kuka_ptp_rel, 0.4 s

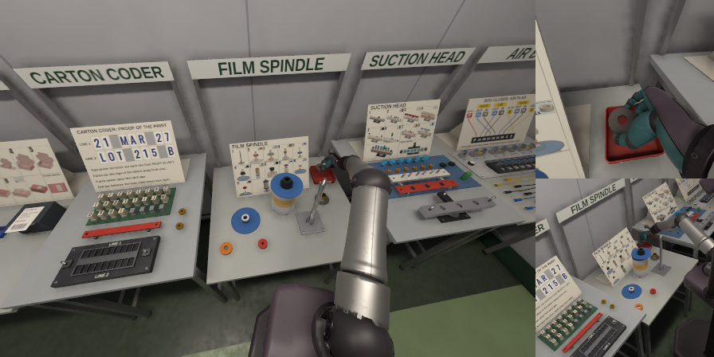R joints 7 77 0 44 59 31 -34, 826 31 89, 6 54 -84, 99 -12 0, 33, tips 14 14 124, 15 80 126, 6 45 63, -10 43 56, -22 42 51. Torso joints 663. Base. Head 13 48. Camera 21 171 827, 65 15 -74, 22 -98 0

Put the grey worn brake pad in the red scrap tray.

PTP_REL {A1 -0.14, A2 1.90, A3 -0.09, A4 -1.64, A5 -0.14, A6 -0.20, A7 0.43}
GRIP(18.0)
